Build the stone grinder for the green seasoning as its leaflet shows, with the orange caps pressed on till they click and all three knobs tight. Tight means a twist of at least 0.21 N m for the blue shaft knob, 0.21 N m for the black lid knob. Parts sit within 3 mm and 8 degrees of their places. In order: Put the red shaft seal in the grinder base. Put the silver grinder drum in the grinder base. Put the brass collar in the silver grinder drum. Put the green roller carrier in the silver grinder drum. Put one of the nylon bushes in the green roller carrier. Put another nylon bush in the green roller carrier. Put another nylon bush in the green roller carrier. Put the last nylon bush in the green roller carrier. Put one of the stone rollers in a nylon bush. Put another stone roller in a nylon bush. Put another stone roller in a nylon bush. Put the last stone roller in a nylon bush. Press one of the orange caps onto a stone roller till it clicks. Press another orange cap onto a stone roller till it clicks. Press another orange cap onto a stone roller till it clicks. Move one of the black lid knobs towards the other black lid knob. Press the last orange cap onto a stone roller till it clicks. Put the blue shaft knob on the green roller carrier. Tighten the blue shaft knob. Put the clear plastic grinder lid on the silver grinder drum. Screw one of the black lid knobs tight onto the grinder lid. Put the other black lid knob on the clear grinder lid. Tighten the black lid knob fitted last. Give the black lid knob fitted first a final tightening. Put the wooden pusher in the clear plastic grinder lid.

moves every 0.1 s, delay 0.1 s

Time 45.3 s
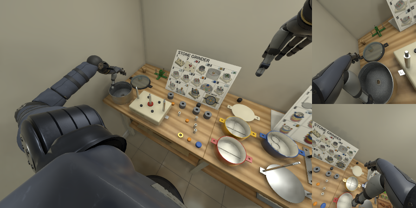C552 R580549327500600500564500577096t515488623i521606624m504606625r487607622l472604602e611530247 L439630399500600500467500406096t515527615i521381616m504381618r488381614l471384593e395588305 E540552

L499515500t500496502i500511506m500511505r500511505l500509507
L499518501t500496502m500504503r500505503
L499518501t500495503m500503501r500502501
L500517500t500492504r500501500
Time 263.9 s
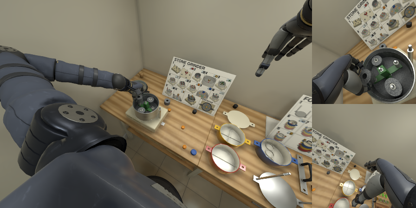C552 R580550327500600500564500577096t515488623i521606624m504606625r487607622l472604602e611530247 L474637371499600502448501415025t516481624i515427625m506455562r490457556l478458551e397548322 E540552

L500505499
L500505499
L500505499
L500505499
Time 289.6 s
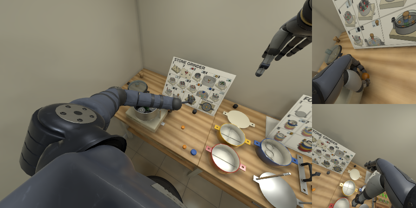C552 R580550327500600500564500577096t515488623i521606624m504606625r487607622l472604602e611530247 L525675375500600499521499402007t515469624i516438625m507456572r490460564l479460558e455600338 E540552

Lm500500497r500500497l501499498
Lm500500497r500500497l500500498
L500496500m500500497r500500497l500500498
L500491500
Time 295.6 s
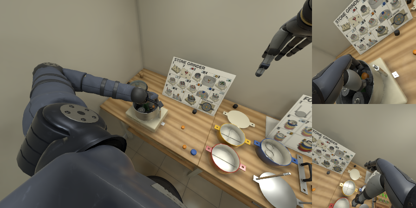C552 R580550327500600500564500577096t515488623i521606624m504606625r487607622l472604602e611530247 L496643357500600500454500411006t516468624i516439625m507455563r490457556l478459551e408567332 E540552

Lt504475490
L500501500t503475490i504526489
hold
L499502500
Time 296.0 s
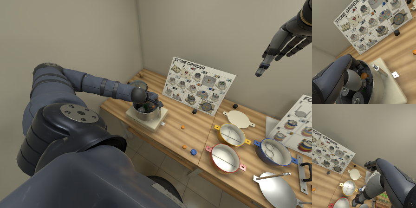C552 R580550327500600500564500577096t515488623i521606624m504606625r487607622l472604602e611530247 L496643357500600500454500411005t517467624i515439625m507455563r490457556l478459551e408567332 E540552

hold
L499502500
hold
L499503500
hold
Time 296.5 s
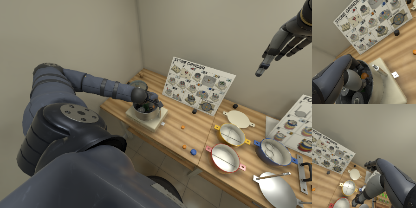C552 R580550327500600500564500577096t515488623i521606624m504606625r487607622l472604602e611530248 L496644357500600500454500411004t517467624i515439625m507455563r490457556l478459551e408567333 E540552

L499504500
hold
L499504501
L499504501
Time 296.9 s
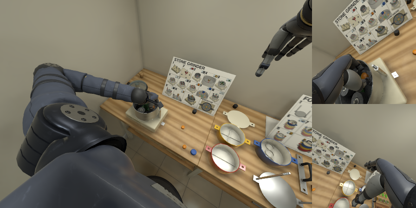C552 R580550327500600500564500577096t515488623i521606624m504606625r487607622l472604602e611530248 L496644357500600500454500411004t517467624i515440625m507455563r490457556l478459551e409568333 E540552

hold
L498504500
Lt500475490i505525489
hold
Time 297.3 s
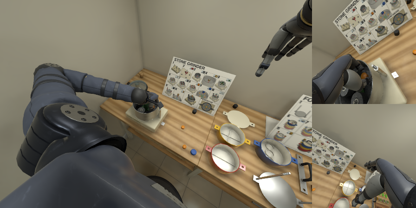C552 R580550327500600500564500577096t515488623i521606624m504606625r487607622l472604602e611530248 L496644357500600500454500411004t518466623i516440625m507455563r490457556l478459551e409568333 E540552

L498504501
hold
L498505501
L498507501
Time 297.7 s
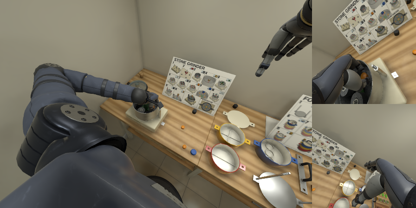C552 R580550327500600500564500577096t515488623i521606624m504606625r487607622l472604602e610530248 L496644357500600500454500411004t517466623i516440625m507455563r490457556l478459551e409568333 E540552

L498508501
hold
L497509500
L497510501
hold
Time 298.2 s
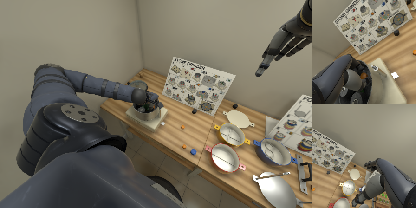C552 R580550327500600500564500577096t515488623i521606624m504606625r487607622l472604602e611530248 L497644358501600501454501411003t517466623i516440624m507455563r490457556l478459551e409568333 E540552

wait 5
L497511501
L497513501
L497515500
L497517501
L497517501
hold
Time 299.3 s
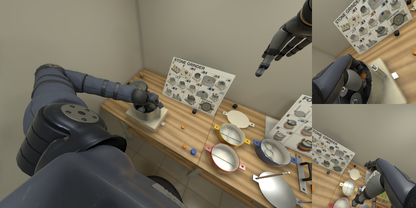C552 R580549327500600500564500577096t515488623i521606624m504606625r487607622l472604602e611530249 L497645358501600501454502411003t517466623i516440624m507455563r490457556l478459551e409569334 E540552

L497518501
hold
hold
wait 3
L499506502499500501500t501485495i503515495
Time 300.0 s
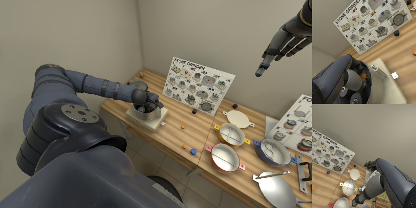C552 R580549327500600500564500577096t515488623i521606624m504606625r487607622l472604602e611530249 L497645358501600501454502411003t517466623i516440624m507455563r490457556l478459551e409569334 E540552

L497508501t500497499i500503499
L497505501t500501500i500499500
L497499499499500501500t500502500i500497500
L498494500t500503500i500497500
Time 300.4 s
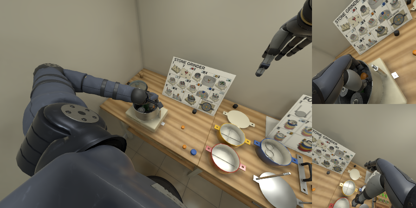C552 R580550327500600500564500577096t515488623i521606624m504606625r487607622l472604602e611530248 L496644357501600500454501411006t518468623i516439625m507455563r490457556l478459551e408568332 E540552

L499490501t500504500i500497500
L500490501t499503500i499497500
L501492500t499503500m500501502r500501502l500501502
L501495499t499502500m500501505r500500503l500500503
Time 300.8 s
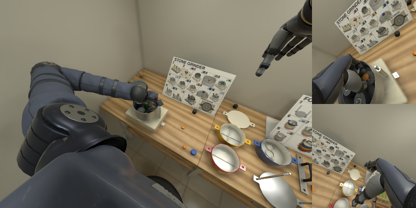C552 R580549327500600500564500577096t515488623i521606624m504606625r487607622l472604602e611530247 L496640357500600500454500411012t517472623i515434625m507456563r490458556l478459552e408566332 E540552

Lt498502501i500498501m500502507r500501503l500501503
Lm499500507r500501506l501502505
hold
Lt499496500i500504500m500499505r500501506l501501504
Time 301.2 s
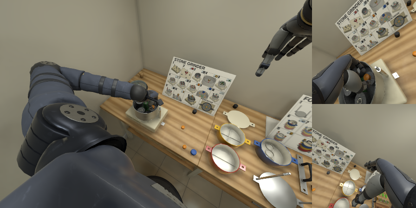C552 R580550327500600500564500577096t515488623i521606624m504606625r487607622l472604602e611530247 L496640357500600500454500411015t515474624i515432626m506457570r490459562l479461556e408566332 E540552

L500498500t500495500i500506500
L500497500t500495500i500506500m500500502
Lt500496500i501506500l500500501
L500499500t500496500i501506500
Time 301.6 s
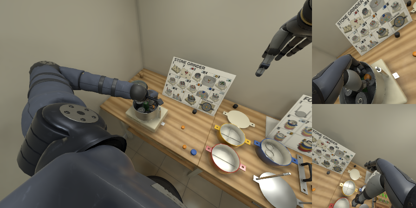C552 R580550327500600500564500577096t515488623i521606624m504606625r487607622l472604602e611530247 L496639357500600500454500411007t515469624i515438626m506457574r490460566l479461559e408565332 E540552

Lt500496500i501506500
Lt500496500i501506500
Lt500496500i501506500
Lt499495500i500505499
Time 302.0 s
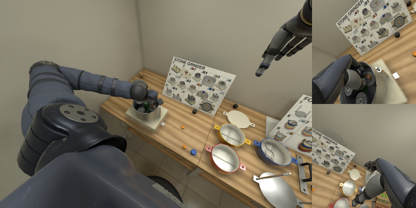C552 R580550327500600500564500577096t515488623i521606624m504606625r487607622l472604602e611530247 L496639357500600500454500411000t515464624i517446626m506457574r490460566l479461560e408565332 E540552

Lt500495500i500504499
L500501499t500495500
L500502500t500498499i500503499
L500503500t501492497i502509497m500500499r500500498l500499499
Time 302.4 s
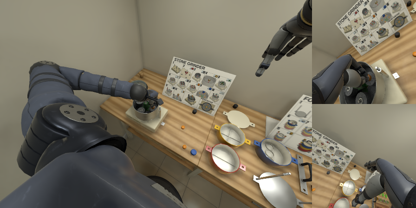C552 R580550327500600500564500577096t515488623i521606624m504606625r487607622l472604602e611530247 L496639357500600500454500411000t515460625i516448626m506457574r490460566l479461560e408565332 E540552

L500503500m500500497r500500497l500500497
L500503499r500500497
L500500500m500500497r500500497l500500498
Lm500500497r500499498l500499498
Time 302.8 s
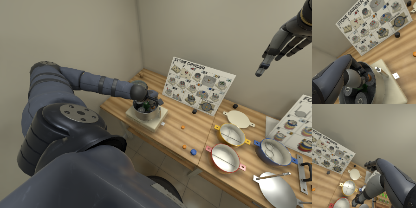C552 R580550327500600500564500577096t515488623i521606624m504606625r487607622l472604602e611530248 L496639357500600500454500411000t515460624i518449626m506457571r490460563l479461557e408566332 E540552

hold
hold
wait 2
L499501499
L499504499
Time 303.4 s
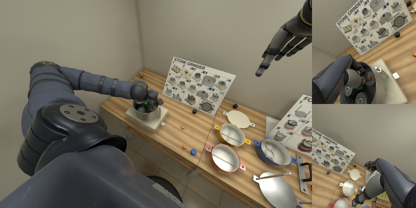C552 R580550327500600500564500577096t515488623i521606624m504606625r487607622l472604602e611530247 L496639357500600500454500411000t515460624i518449625m506457569r490459562l478460555e408566332 E540552

L500507499
L500509500
L499511500
L499512499
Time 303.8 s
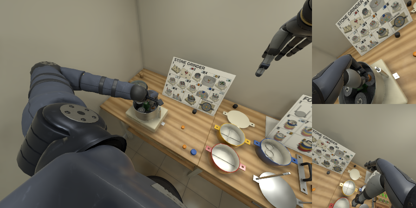C552 R580550327500600500564500577096t515488623i521606624m504606625r487607622l472604602e611530248 L496640358501600501454501411000t515460624i518449625m506457569r490459562l478460555e408566333 E540552

L499514499
hold
L499515500
hold
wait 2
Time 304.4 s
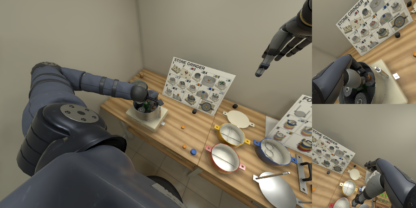C552 R580549327500600500564500577096t515488623i521606624m504606625r487607622l472604602e611530249 L497640358501600501454502411000t515460624i517449625m506457569r490459562l478460555e408566333 E540552

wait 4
L499504501499500500500
L499505500
L499503500499500500500
L498500499
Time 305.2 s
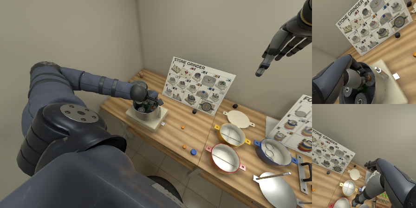C552 R580550327500600500564500577096t515488623i521606624m504606625r487607622l472604602e611530247 L496639357501600500454501411000t515460624i518449625m506457569r490459562l478460555e408566332 E540552

L499499499
hold
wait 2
L500502500
L500503500t501498499i500501499m500500501r500500501l501500501
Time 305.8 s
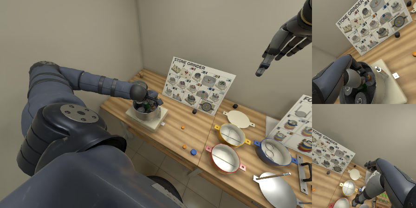C552 R580549327500600500564500577096t515488623i521606624m504606625r487607622l472604602e611530247 L496639357501600500454500411000t515460624i518449625m506457569r490459562l478460555e407566332 E540552

L500505500t500509500i498490501m500500504r500500502l501501502
L500507500t500515500i497482500m500500505l501501503
L500508500t500516501i498482500r500500502
L500508500t500514501i499486499r500500502l500500502
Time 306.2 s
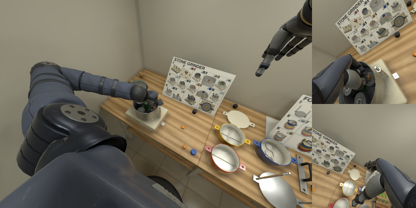C552 R580550327500600500564500577096t515488623i521606624m504606625r487607622l472604602e611530248 L496640357501600500454501411002t515466624i516441626m506457572r490459563l479461557e408566332 E540552

Li499494500
Lt500501500i500499500r500501501
Lt500498500i500502500
hold
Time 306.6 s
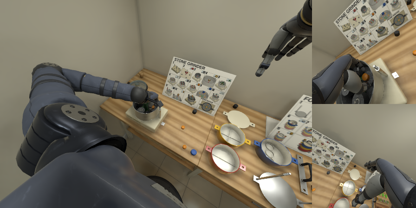C552 R580550327500600500564500577096t515488623i521606624m504606625r487607622l472604602e611530247 L496642357501600500454500411020t515478625i515429625m506457574r490460566l479461559e408567332 E540552

Lt500494500i500503500
Lt500494500i500504500
Lt500495500i500504500
Lt500495500i500504500
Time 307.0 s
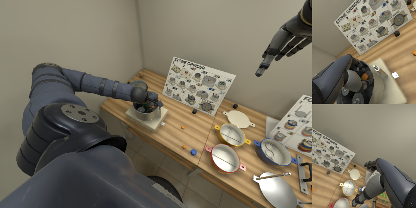C552 R580550327500600500564500577096t515488623i521606624m504606625r487607622l472604602e611530247 L496642357501600500454500411013t515472625i515432625m506457574r490460566l479461559e408567332 E540552

Lt500500499i500504500
Li500504500
Li500505500
Lt500501500i500505500
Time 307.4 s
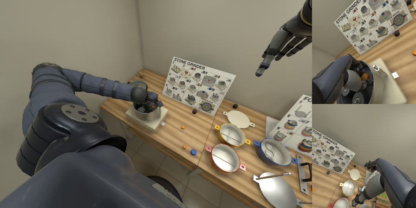C552 R580550327500600500564500577096t515488623i521606624m504606625r487607622l472604602e611530247 L496642357501600500454500411010t515472624i516436626m506457574r490460566l479461559e408567332 E540552

Lt500498500i500503499
Lt500493499i501506498m500500498r500499498l500500498
Lt500494499i500504498m500500497r500500497
Lt500494499i501506499m500500497r500500497l501500497
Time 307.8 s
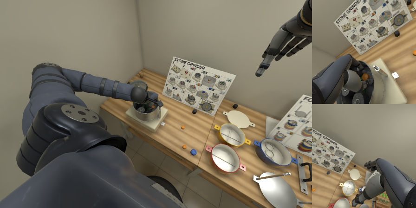C552 R580550327500600500564500577096t515488623i521606624m504606625r487607622l472604602e611530247 L496642357501600500454500411009t515471624i516439625m506456573r490460565l479461559e408567332 E540552

Lt500494499m500500497r500500497
Li501507498m500500497r500500497l500500498
Lt500492499i501508498m500500497r500500497l500500498
Lm500500497r500500497l500500498
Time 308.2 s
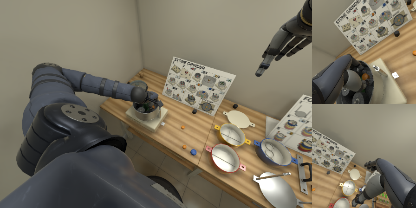C552 R580550327500600500564500577096t515488623i521606624m504606625r487607622l472604602e611530247 L496642357501600500454500411008t515471624i516439626m506456569r490460561l479461556e408567332 E540552

Lt501492498m500500497r500499498l500499498
Lt500491497i501508497m500500497r500499498
Lm500500497l500499498
L500499500i501509497m500499498r499499498
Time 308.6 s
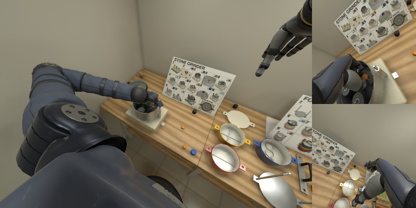C552 R580550327500600500564500577096t515488623i521606624m504606625r487607622l472604602e611530247 L496642357501600500454500411007t515470624i516439626m506456566r490459558l479460553e408567332 E540552

Lm500499498l500499499
L499498500r500499499l500499499
Lr500499499l500499499
L500500500t501490498i502510497r500498499
Lt501489497i502511497
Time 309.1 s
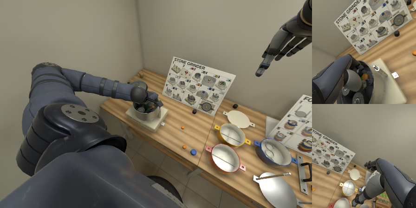C552 R580550327500600500564500577096t515488623i521606624m504606625r487607622l472604602e611530247 L496642357501600500454500411008t515470624i516439625m507455563r490457556l478458551e408567332 E540552

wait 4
Lt500490498i501509497
Lt500496499i500504499
Lt500501500i500499500
Lt500502500i500498500
L499500500t500503500i500497500
Lt500503500i500496500
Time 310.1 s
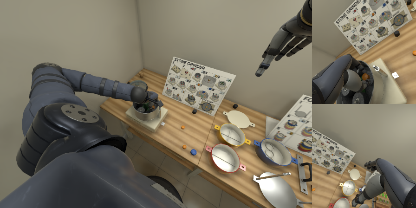C552 R580550327500600500564500577096t515488623i521606624m504606625r487607622l472604602e611530247 L496642357501600500454500411010t516472624i516438626m507455563r490457556l478458551e408567332 E540552

Lt500506500i500493500m500500502r500501502l500501501
Lt500503500m500501507r500502506l501502505
Li499496500m500502508r500501504l500501504
Lm500501507r500502506l500501503
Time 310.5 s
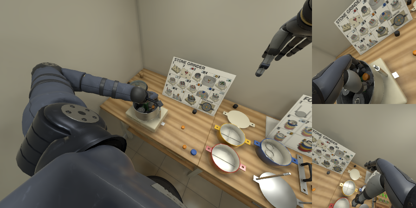C552 R580550327500600500564500577096t515488623i521606624m504606625r487607622l472604602e611530247 L496642357501600500454500411018t515477624i516431626m507456566r490458558l478460553e408567332 E540552

Lm500500505r500501505l500500502
Lm500500502
Lm500500502r500500502l501500502
hold
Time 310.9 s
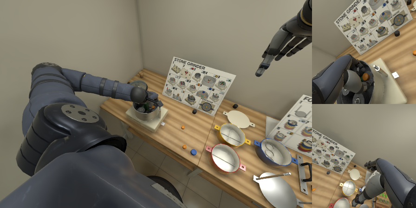C552 R580550327500600500564500577096t515488623i521606624m504606625r487607622l472604602e611530247 L496642357501600500454500411018t515477624i515429626m507457573r490460565l478460557e408567332 E540552

Ll500500502
hold
L500496500
L500491500
L500484500l501501501
L500476499
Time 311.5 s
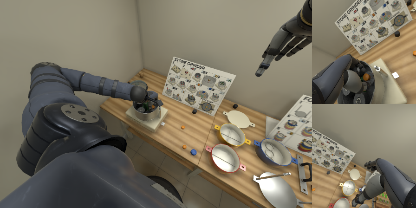C552 R580550327500600500564500577096t515488623i521606624m504606625r487607622l472604602e611530247 L496641357501600500454500411018t515477624i515429626m507457574r490460566l478460559e408566332 E540552

L504474498
L511476496
L521484493
L530494491
